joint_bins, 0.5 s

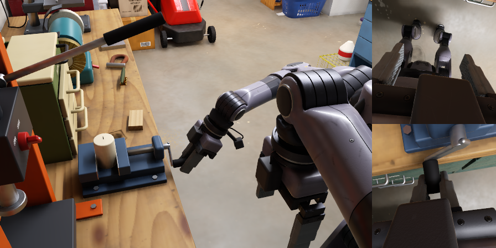R joints -26 65 18 130 -132 66 -148, 392 -400 17, 57 0 -82, 0 -100 0, 21. L joints 108 5 -76 93 -71 104 -88, 341 -21 244, 0 0 -100, 0 -100 0, 94. Torso joints 380. Camera 565 264 660, -21 -78 -59, -97 26 0

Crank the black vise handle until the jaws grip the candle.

143 145 148 141 158 155 139 52 128 128 128 128 128 128 128 255 128
